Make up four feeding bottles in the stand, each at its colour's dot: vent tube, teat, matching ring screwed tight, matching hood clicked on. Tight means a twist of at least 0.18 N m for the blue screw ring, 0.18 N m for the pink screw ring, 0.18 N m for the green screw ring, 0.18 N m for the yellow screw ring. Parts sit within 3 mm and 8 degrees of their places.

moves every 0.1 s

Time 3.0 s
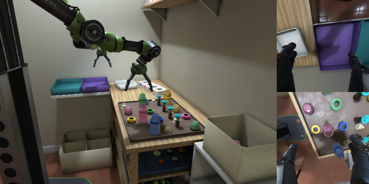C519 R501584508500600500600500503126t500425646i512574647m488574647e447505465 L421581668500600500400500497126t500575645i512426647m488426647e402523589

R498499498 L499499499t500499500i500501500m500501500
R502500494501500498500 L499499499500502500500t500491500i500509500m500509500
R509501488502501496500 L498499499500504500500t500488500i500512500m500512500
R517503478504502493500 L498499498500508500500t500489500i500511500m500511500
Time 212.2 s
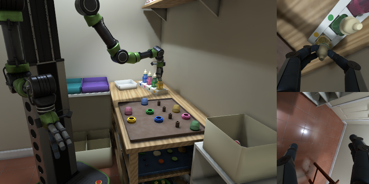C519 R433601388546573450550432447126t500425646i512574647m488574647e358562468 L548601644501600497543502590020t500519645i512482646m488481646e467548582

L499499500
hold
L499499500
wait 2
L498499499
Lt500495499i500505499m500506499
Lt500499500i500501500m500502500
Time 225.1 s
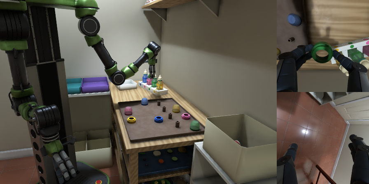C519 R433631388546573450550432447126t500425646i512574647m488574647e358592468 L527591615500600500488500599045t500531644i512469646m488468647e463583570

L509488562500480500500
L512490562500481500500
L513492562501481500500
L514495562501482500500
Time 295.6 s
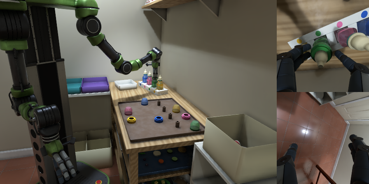C519 R433631388546573450550432447126t500425646i512574647m488574647e358592468 L538606663499600499493501600060t500539645i512462647m488462647e473569593

L499498500500460500500
L499498500500460500500
L499498500500460500500
L498498500500460500500
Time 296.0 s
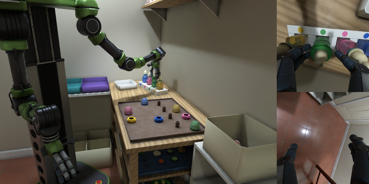C519 R433631388546573450550432447126t500425646i512574647m488574647e358592468 L538606663500600499449501586060t500539645i512462647m488462647e478563596

L498498500500463501500
L498498500500474501500
hold
hold
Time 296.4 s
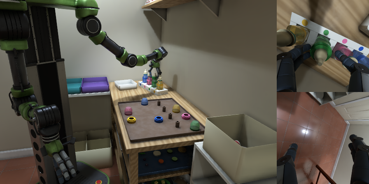C519 R433631388546573450550432447126t500425646i512574647m488574647e358592468 L538605663499600499427500568060t500539645i512462647m488462647e482557599

hold
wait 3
Lt500495500i500505500m500505500
hold
Li500505500m500505500
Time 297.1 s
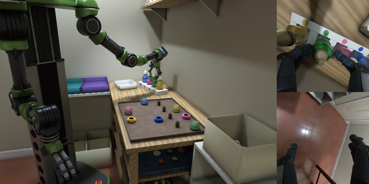C519 R433631388546573450550432447126t500425646i512574647m488574647e358592468 L538605663499600499427500568054t500536645i512465647m488465647e483557599

Lt500495500i500505500m500505500
Lt500495500i500501500m500505500
Lm500505500
Lt500499500i500502500m500501500
Lt500496499i500505499m500504499
Lt500492499i500508499m500506499
Lt500491498m500507498
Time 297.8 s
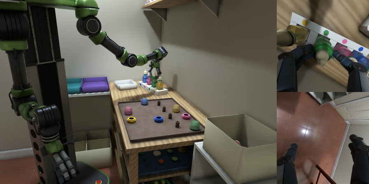C519 R433631388546573450550432447126t500425646i512574647m488574647e358592468 L538605663499600499427500568046t500531645i512468647m488469646e483557599

Li500508498
Lm500507498
Lm500507499
Li500508499
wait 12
L499499500500503500500
L499499500500515500500
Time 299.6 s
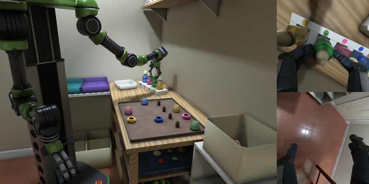C519 R433631388546573450550432447126t500425646i512574647m488574647e358592468 L538605663499600498428500570046t500532645i512468647m488469646e482557599

L498499499500529500500
L498499499501539499500
L498499499501543499500
L498499500501543500500
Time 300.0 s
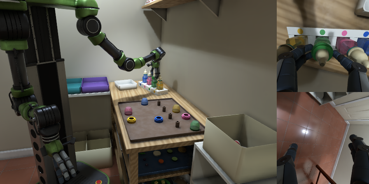C519 R433631388546573450550432447126t500425646i512574647m488574647e358592468 L538605663499600499458501591046t500531645i512468647m488469646e478564595

L498499500501540500500
L498499500500528500500
hold
L499499500500506499500
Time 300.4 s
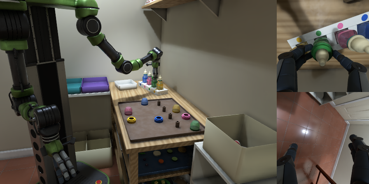C519 R433631388546573450550432447126t500425646i512574647m488574647e358592468 L537605663499600500493500600046t500531645i512467647m488469646e473568593

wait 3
Lt500496499i500504499m500503499
Lt500501500i500499500m500499500
Lt500502500i500498500m500498500
Lt500503500i500497500m500497500
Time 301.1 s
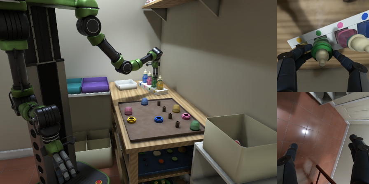C519 R433631388546573450550432447126t500425646i512574647m488574647e358592468 L538605663499600500494500600050t500533645i512466647m488467646e473569593

Lt500504500i500496500m500496500
Lt500505500i500495500m500495500
Li500497500
Lt500503500
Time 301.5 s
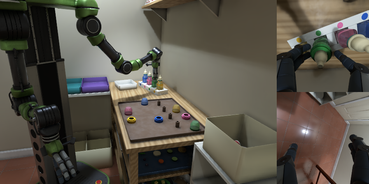C519 R433631388546573450550432447126t500425646i512574647m488574647e358592468 L538606663499600500494500600059t500538645i512462647m488462646e473569593

hold
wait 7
L498499499500492500500t500505500i500496500m500495500
L498499499500484500500
L499499499500478500500m500496500
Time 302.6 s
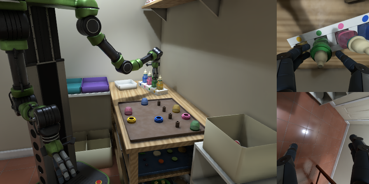C519 R433631388546573450550432447126t500425646i512574647m488574647e358592468 L537606663499600499487500599065t500542645i512460647m488459646e474568593

L500499499501476500500
L500499498501476500500
L500499498501476500500
L499499498500476500500
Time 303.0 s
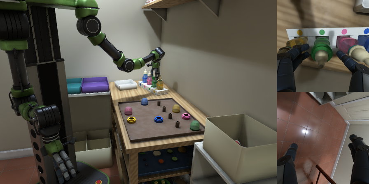C519 R433631388546573450550432447126t500425646i512574647m488574647e358592468 L538606662499600500461500592068t500543645i512458647m488458646e477565595

L499498499500476500500
L498499499500476500500
L498498500500475500500
L498499499500475500500
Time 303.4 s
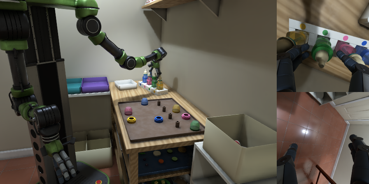C519 R433631388546573450550432447126t500425646i512574647m488574647e358592468 L538606662500600500437500577068t500543645i512458647m488458646e481560597

L499498500500477499500
L499499499500484500500
hold
L498499499500497500500
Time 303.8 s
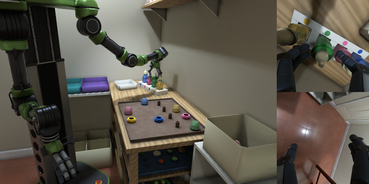C519 R433631388546573450550432447126t500425646i512574647m488574647e358592468 L538606662500600500422500563068t500543645i512458647m488458646e483557599

hold
hold
hold
Lt500495500i500505500m500505500
L499499500
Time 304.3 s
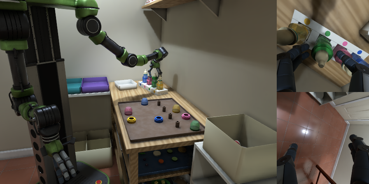C519 R433631388546573450550432447126t500425646i512574647m488574647e358592468 L538606662500600500421500562068t500543645i512458647m488458646e483557599

Lt500495500i500505500m500505500
Lt500495500i500505500m500505500
Lt500495500i500505500m500505500
Lt500495500i500505500m500505500
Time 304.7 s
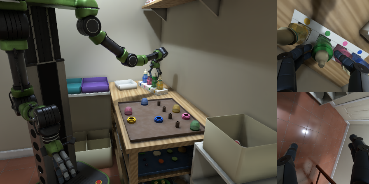C519 R433631388546573450550432447126t500425646i512574647m488574647e358592468 L538606662500600500421500562053t500536645i512466647m488465646e483557599

Lt500495500i500505500m500505500
Lt500495500i500505500m500505500
Li500505500m500500501
Lt500500501i500501500m500501500
Lt500496499i500503499m500504499
Lt500492498i500506498m500508498
Lt500489497i500508498m500508498
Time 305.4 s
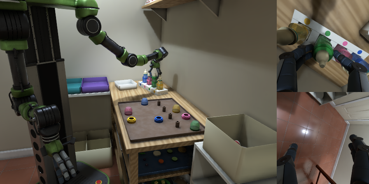C519 R433631388546573450550432447126t500425646i512574647m488574647e358592468 L538606662500600500421500562047t500532645i512469647m488468646e483557599

hold
L499499500500504500500i500508499m500508499
L499499500500512500500m500509499
L499499500500519500500
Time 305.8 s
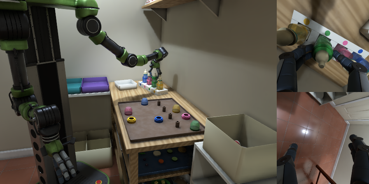C519 R433631388546573450550432447126t500425646i512574647m488574647e358592468 L538606662500600500424500565046t500531645i512469647m488468646e483557599

L498499500500523500500
L498499500500524500500
L499499500500524500500
L499499500501525500500
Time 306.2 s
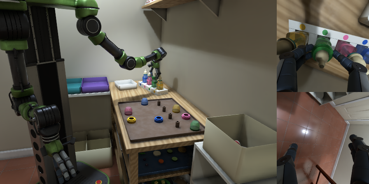C519 R433631388546573450550432447126t500425646i512574647m488574647e358592468 L538606662500600500445500583046t500531645i512470647m488468647e480562596

L499499500501525499500
L499499500501525499500
L499499500500524500500
L499499500500524500500
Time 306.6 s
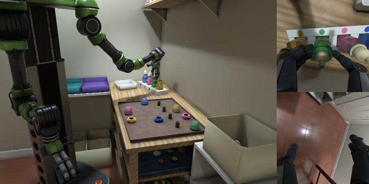C519 R433631388546573450550432447126t500425646i512574647m488574647e358592468 L538606662500600500470500596046t500531645i512470647m488468647e476566594

L499499500500525500500
L499499500500525499500
L499499499501525499500
L499499499501525500500
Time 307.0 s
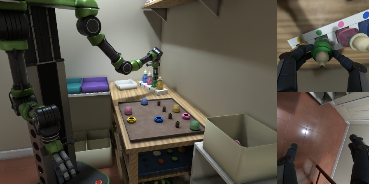C519 R433631388546573450550432447126t500425646i512574647m488574647e358592468 L538606662500600500499500600046t500531645i512470647m488468647e472570592

L499499499501525500500
L499499500500524500500
L499499500500524499500
L499499500500524499500
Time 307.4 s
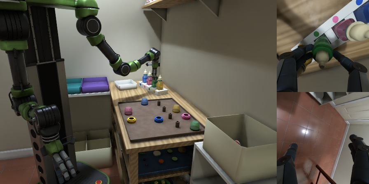C519 R433631388546573450550432447126t500425646i512574647m488574647e358592468 L538606662500600500527500596046t500532645i512470647m488468647e469572592

L499499500500525499500
L499499500500521500500
hold
hold
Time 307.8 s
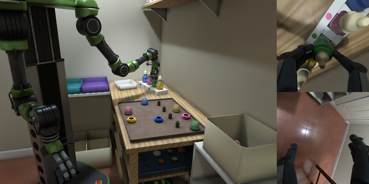C519 R433631388546573450550432447126t500425646i512574647m488574647e358592468 L538606662500600500549500587046t500532645i512470647m488468647e467573592

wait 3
Lt500496499i500504499m500504499
Lt500500499i500501500m500501500
Lt500501500i500498500m500498500
Lt500502500i500497500m500497500
Lt500503500i500496500m500496500
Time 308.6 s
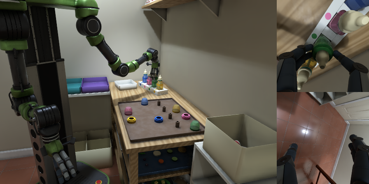C519 R433631388546573450550432447126t500425646i512574647m488574647e358592468 L538606662500600500550500586049t500534645i512468647m488466647e467573592

Lt500508501i500491500m500492500
Lt500509501i500490500
Li500492500m500494500
Li500496500
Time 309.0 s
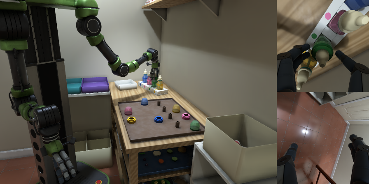C519 R433631388546573450550432447126t500425646i512574647m488574647e358592468 L538606662500600500550500586066t500542646i512459647m488459647e467573592

hold
L498499499500496499500
L498499499500488499500
L498499499500482500500
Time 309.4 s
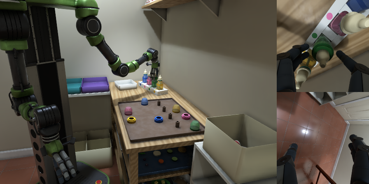C519 R433631388546573450550432447126t500425646i512574647m488574647e358592468 L538606662501600500544500590068t500543646i512458647m488458647e467573592

L498499500500478500500
L498499500500476500500
L498499501500475500500
L498500500500475500500
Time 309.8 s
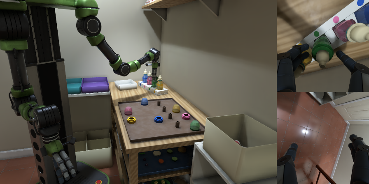C519 R433631388546573450550432447126t500425646i512574647m488574647e358592468 L538606662501600500518500598068t500543646i512458647m488458647e469572592

L499500500500475500500
L499499500500475500500
L498498501500476500500
L498498500500476500500
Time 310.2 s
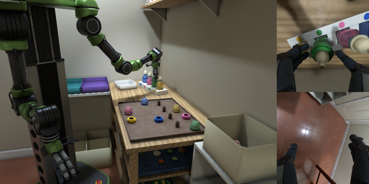C519 R433631388546573450550432447126t500425646i512574647m488574647e358592468 L538606662501600500489500599068t500543646i512458647m488458647e473569593

L498498500500476500500
L499499500500475500500
L498499500500475500500
L499498500500475500500
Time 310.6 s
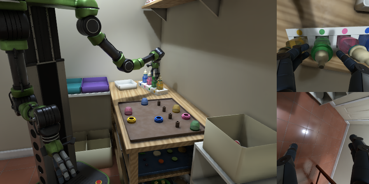C519 R433631388546573450550432447126t500425646i512574647m488574647e358592468 L538606662501600500461500592068t500543646i512458647m488458647e476566594

L498499500500476500500
L499499500500476500500
L498499500500476500500
L499498500500475500500
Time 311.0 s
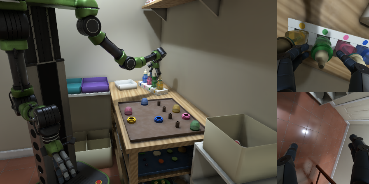C519 R433631388546573450550432447126t500425646i512574647m488574647e358592468 L538606662501600500437500578068t500543646i512458647m488458647e480562596

L498498500500475501500
L498498500500480501500
L498499500499488500500
hold
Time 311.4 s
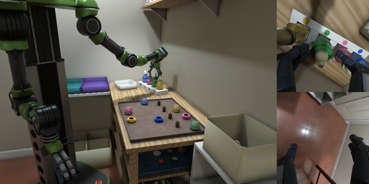C519 R433631388546573450550432447126t500425646i512574647m488574647e358592468 L538606663500600500422500563068t500543646i512458647m488458647e483557599

L498499499500498500500
hold
hold
Lt500496500i500504500m500504500
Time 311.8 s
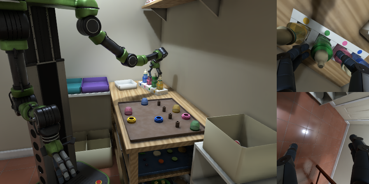C519 R433631388546573450550432447126t500425646i512574647m488574647e358592468 L538606662500600501422500562068t500543646i512458647m488458647e483557599

L499499500t500495500i500505500m500505500
Lt500495500
Lt500495500i500505500m500505500
Lt500495500i500505500m500505500
